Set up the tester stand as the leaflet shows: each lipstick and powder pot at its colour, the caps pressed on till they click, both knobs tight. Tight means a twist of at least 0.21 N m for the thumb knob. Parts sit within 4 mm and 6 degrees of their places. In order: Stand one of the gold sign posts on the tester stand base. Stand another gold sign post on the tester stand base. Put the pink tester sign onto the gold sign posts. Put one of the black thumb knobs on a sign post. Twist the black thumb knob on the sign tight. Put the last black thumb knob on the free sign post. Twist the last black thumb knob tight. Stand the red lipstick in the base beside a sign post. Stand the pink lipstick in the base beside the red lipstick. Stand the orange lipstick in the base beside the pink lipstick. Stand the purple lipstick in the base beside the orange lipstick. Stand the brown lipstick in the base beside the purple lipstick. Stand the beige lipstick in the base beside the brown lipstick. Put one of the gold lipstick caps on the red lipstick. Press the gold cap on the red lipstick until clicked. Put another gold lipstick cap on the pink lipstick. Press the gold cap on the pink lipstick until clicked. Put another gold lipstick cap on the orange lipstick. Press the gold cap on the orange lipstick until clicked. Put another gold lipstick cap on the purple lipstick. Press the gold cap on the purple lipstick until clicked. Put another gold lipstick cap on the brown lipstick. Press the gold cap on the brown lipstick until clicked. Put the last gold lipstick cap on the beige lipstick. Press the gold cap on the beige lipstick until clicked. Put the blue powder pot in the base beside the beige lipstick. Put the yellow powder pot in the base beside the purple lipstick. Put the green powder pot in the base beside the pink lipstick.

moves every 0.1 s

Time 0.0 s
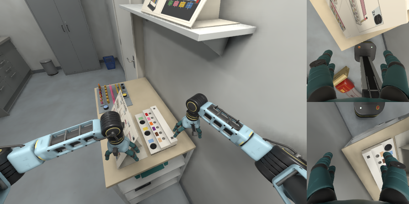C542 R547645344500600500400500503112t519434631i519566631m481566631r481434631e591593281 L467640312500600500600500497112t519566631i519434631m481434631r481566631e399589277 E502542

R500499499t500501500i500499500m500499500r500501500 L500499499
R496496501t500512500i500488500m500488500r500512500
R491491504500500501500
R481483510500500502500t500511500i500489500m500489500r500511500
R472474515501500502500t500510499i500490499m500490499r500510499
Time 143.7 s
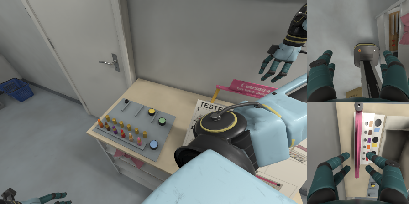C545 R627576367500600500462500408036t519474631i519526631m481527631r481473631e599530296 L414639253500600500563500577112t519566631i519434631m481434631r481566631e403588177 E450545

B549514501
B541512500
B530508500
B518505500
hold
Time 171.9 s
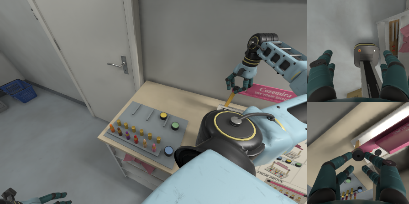C545 R605600373500600500547500412023t519481631i519521631m481517630r481483630e601552297 L414639253500600500563500577112t519566631i519434631m481434631r481566631e400588178 E450545

R497499510500569500500t500521489i500463480m500469482r500532482e496499511
R499499510500571500500t500522489i500463479m500471483r500529483e496499511
R501499510501571500500t500522490m500480488r500520488e496498511
R503499509501571500500t500521491i500465482m500482490r500518490e497500511
R505498508501571500500t500520491i500466482r500517490e497500510
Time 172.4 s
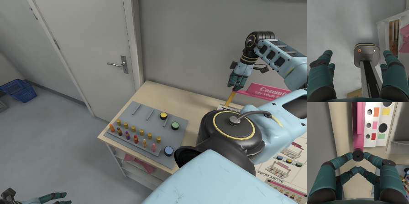C545 R605600378500600500450500413019t519483630i519518631m481505626r481495626e599551301 L414639253500600500563500577112t519566631i519434631m481434631r481566631e400588178 E450545

R507499507500571500500t500520492i500467483m500483491r500517491e496498510
R509499506500571500500t500519492m500484491r500516491e496498509
R510499503500572500500t500518493i500469485m500485492r500515492e497499507
R510499502500568499500i500470485m500486492r500514492e497499504
R507499500500549499500t500517493i500471486m500487493r500513493e498498502
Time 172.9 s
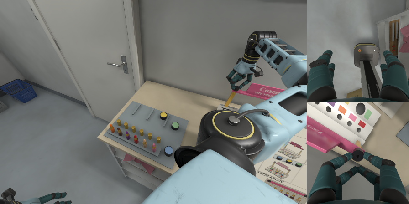C545 R609599380500600500400500495020t519482630i519518631m481505626r481495626e598550304 L414638253500600500563500577112t519566631i519434631m481434631r481566631e399588178 E450545

Ri500472487m500488494r500512494e499499501
R501498499501510500500t500516494i500473488m500489494r500511494
hold
Ri500474488
Rm500490495r500510495
R499499498500498500500t500508497i500487495m500495497r500505497
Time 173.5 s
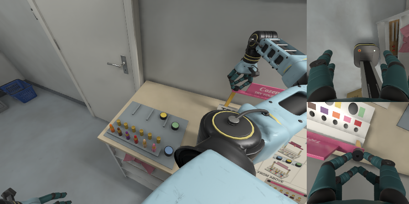C545 R609599380500600501400500510020t519482630i519518631m481506626r481494627e598550304 L413639253500600500563500577112t519566631i519434631m481434631r481566631e399588178 E450545

R498499498499496500500t500501500i500501500m500499500r500501500
R496498498499482500500t500498500i500502500m500502500r500498500
R493498498500462500500t500496500i500504500m500504500r500496500
R490499497500443500500t500492500i500507500m500512502r500488502e501501498
R489499495500433500500t500492500i500506500m500514503r500485503e502502496
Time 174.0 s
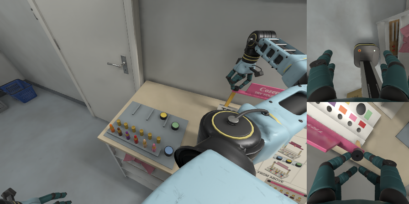C545 R607599380500600500403500475029t519477631i519522631m481510627r481490627e598550304 L414639253500600500563500577112t519566631i519434631m481434631r481566631e400588178 E450545

R490499493500430500500m500514503r500486503e503504494
R492499491500429501500t500500501m500510502r500490502e503502492
R494499489500429501500m500506502e504503491
R496499488500429500500t500502500m500504501r500496501e504503489
R498499487500429500500e504502489
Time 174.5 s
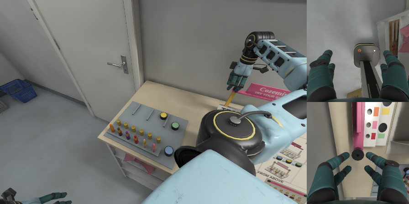C545 R604599377500600500469500405036t519473632i519526631m481525631r481476630e600551301 L414639253500600500563500577112t519566631i519434631m481434631r481566631e400588178 E450545

R500499486500428500500e504502488
R502499487500428500500e503500489
R505499488500428500500e503501490
R505499491500441500500e502501493
R504499494500463500500
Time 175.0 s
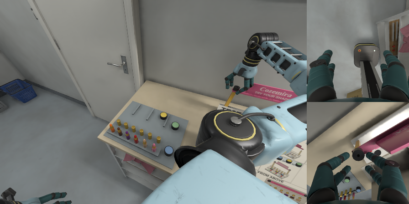C545 R605599373500600500564500423036t519474631i519526631m481526631r481474631e601552296 L414639253500600500563500577112t519566631i519434631m481434631r481566631e400588178 E450545

R502500496500483500500
hold
hold
R500499499
Rt500506500i500495500m500495500r500506500
Rt500510500m500490500r500510500
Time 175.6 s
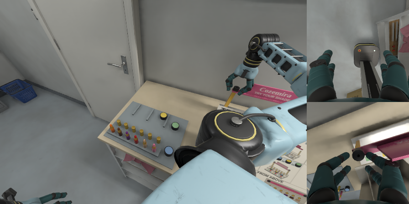C545 R605600372500600500574500433035t519475631i519526631m481525631r481475631e601552296 L414639253500600500563500577112t519566631i519434631m481434631r481566631e400588178 E450545

Rt500505500i500495500m500496500r500505500
R500499499500503500500t500505500i500495500m500496500r500505500
R499499499500509500500t500503500i500495500m500497500r500503500
R497499502500528500500t500505499i500492498m500493498r500507498
R496499505500548500500t500516493i500475489m500476489r500523489e498500507
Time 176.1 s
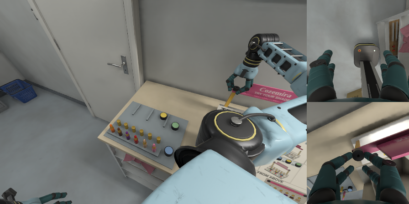C545 R605600372500600500567500426023t519482631i519521632m481517631r481483631e601552296 L414639253500600500563500577112t519566631i519434631m481434631r481566631e400588178 E450545

R496500508500563500500t500524487i500463478m500466479r500534479e497500510
R497499510500569500500t500521490i500467482m500474485r500526485e496501512
R498499510500571500500t500517492i500471485m500485492r500515492e496499511
R500499510501571500500t500516493i500473487m500488494r500513493e496498511
R503499509501571500500t500515494i500474488r500512494e497500510
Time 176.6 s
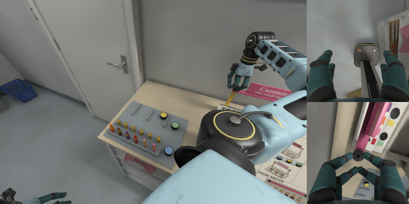C545 R604599376500600499479499402020t518483630i519519631m481506626r481495626e600551300 L414638253500600500563500577112t519566631i519434631m481434631r481566631e399588178 E450545

R505499508500571500500m500489494r500511494
R507499507500572500500t500515494i500475488
R509499506500572500500t500514494i500476489m500490495r500510495
R510499504500572499500e497499507
R510499502500568499500e497500505
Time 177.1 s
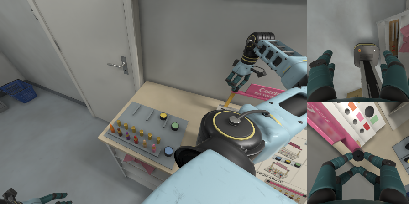C545 R607600380499600500406499466020t518483630i519519631m481506626r481495626e598551304 L414640253500600500563500577112t519566631i519434631m481434631r481566631e400588178 E450545

R507499500500549500500e499502503
R503499499500527500500t500515494r500511494
Rt500516494i500475489m500488494r500512494
Rt500517493i500475488r500512493
hold
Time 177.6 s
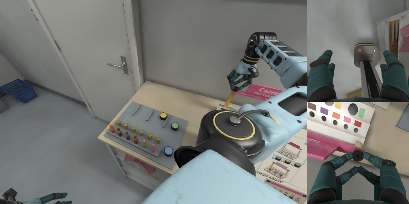C545 R609601380500600500400500509020t518483630i519519631m481506626r481495626e598551305 L413640253500600500563500577112t519566631i519434631m481434631r481566631e399588178 E450545

Rt500516493
R498498499500498500500t500508497i500487495m500494497r500506497
R497498499501495500500t500501500i500501500m500500499r500500501
R495498499501482500500t500498500i500502500m500502500r500498500
R492498499501462500500t500497500i500505500m500504500r500496500
R489498497500443499500t500493500i500508500m500511502r500488501e501502498
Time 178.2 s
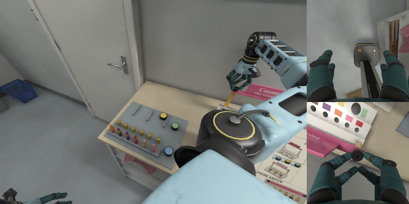C545 R608600380500600500400500493025t518479631i519520631m481508627r481493627e598551304 L413640253500600500563500577112t519566631i519434631m481434631r481566631e400588178 E450545

R488499495500432499500t500493500i500505500m500514503r500485503
R490499493500429500500t500493500m500514503r500486503
R492499491500429500500t500499501m500510503r500490503
R494499489500429500500m500506502r500494502e504503491
R496499487500428500500i500501500m500504501r500496501e504503489
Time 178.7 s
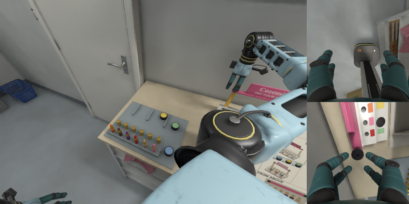C545 R604600378500600500451500413037t518472631i519525631m481524630r481477630e599551301 L414639253500600500563500577112t519566631i519434631m481434631r481566631e400588178 E450545

R498499487500428500500e504504489
R501500487499428500500e503502489
R502499488500428500500e503501490
R504499488500429500500e503501491
R505499490500441500500e502501492
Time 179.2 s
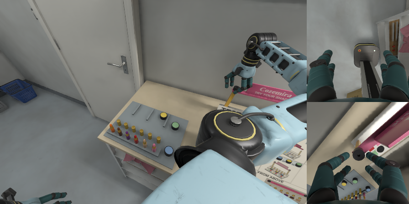C545 R604599373500600500549500413036t518474632i519526631m481526631r481474631e601551297 L414639253500600500563500577112t519566631i519434631m481434631r481566631e400588178 E450545

R504499493500462500500e501501496
Re501501499
hold
hold
hold
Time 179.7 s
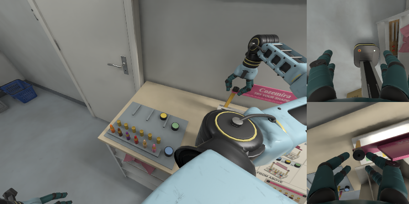C545 R605600372500600500575500434036t518474632i519526631m481526631r481474631e601553296 L414640253500600500563500577112t519566631i519434631m481434631r481566631e400588178 E450545

hold
R501499499t500506499i500495500m500495500r500505500
R501500499500501500500i500490500m500490500r500510500
R501500499500503500500t500506499r500504500
R500500499500509500500t500505500i500496500m500496500r500504500
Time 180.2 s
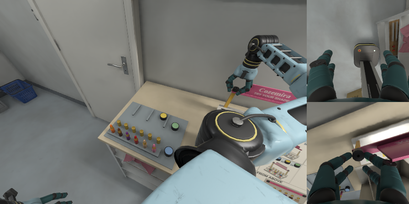C545 R606601372500600500574500432025t518479631i519520631m481518631r481481631e601553296 L414640253500600500563500577112t519566631i519434631m481434631r481566631e400588178 E450545

R497499502500528500500t500504500i500502500m500497500r500503500
R495500506500548500500t500499500i500499500m500501500r500501500e498501506
R495500509500563500500t500510496i500480493m500482493r500517494e497501509
R497500510500570500500t500521490i500464482m500468482r500531483e496499511
R499499510500571500500t500527486i500457473m500462474r500537475e496499512
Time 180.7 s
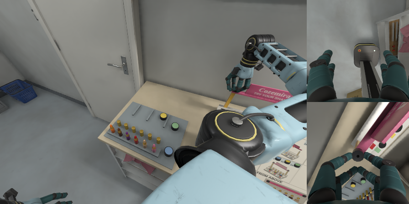C545 R604601375500600500510500400020t518482630i519519631m481504626r481494626e600552299 L414640253500600500563500577112t519566631i519434631m481434631r481566631e400588178 E450545

R501499510500572500500t500525487i500461476m500475483r500525483e496498512
R503499510500572500500t500523489i500463479m500478486r500522486e496501510
R505499509501572500500t500522491i500465481m500480488r500521488
R507498507501572499500t500521491i500466481m500481488r500520488
R508499505500572499500t500520491i500467482m500482489r500519489
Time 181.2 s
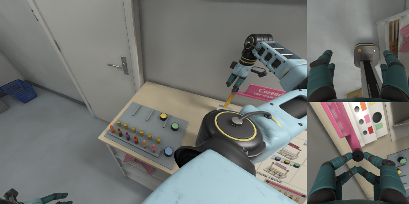C545 R606602379500600500427500432020t518482630i519518631m481504626r481494627e599553303 L414641253500600500563500577112t519566631i519434631m481434631r481566631e400589178 E450545

R510499504500572500500t500520492i500468484m500483490r500518490e497501507
R510499502500569500500t500519493i500469485m500484491r500517491
R507498500501549500500t500518493i500470485m500485491r500516491
R504499499500527499500i500471486m500485492r500515491
Rt500517493i500473487m500486492r500514492
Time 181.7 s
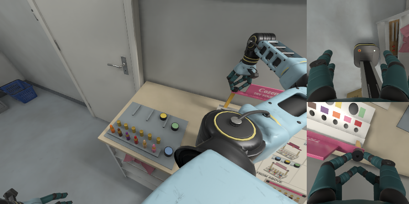C545 R609601380500600500400500508020t518482630i519518631m481504626r481494627e598552305 L413640253500600500563500577112t519566631i519434631m481434631r481566631e400589178 E450545

R500499499500503500500t501517494i500474488m500487493r500513493
Rt501516494m500488493
Ri500475489m500488494r500512494
R499499499500498500500t500508497i500487495m500494497r500506497
R498498499501496500500t499500500i500500499m500499500r500500499
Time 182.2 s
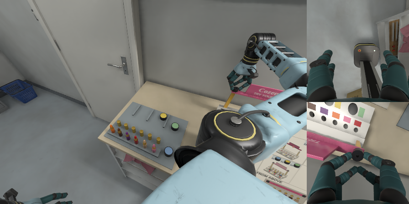C545 R609601380500600500401500510021t519481630i519518631m481505627r481493627e598552305 L413640253500600500563500577112t519566631i519434631m481434631r481566631e400589178 E450545

R496498499501483500500t499498500i500502500m500502500r500498500
R493498498501462501500t499496500i500504500m500504500r500496500
R490499497500443500500t500493500i500507500m500513502r500489502e501502498
R489499495500433500500t500492500m500516503r500486502e502504496
R490499493500430500500t500496500m500515503r500487503e502502494
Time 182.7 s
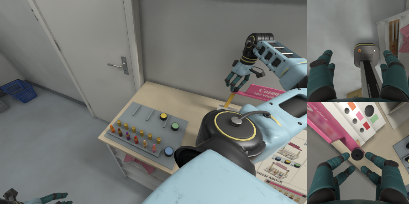C545 R607601380500600500409500458034t518474631i519524631m481514628r481484629e599552304 L414640253500600500563500577112t519566631i519434631m481434631r481566631e400588178 E450545

R492499491500429500500t500500501i500502500m500511502r500491502e503502491
R494499489500428500500r500494501e503500490
R496498487500428500500m500504501e504503488
R497499487500428500500r500498501
R500499487500429500500
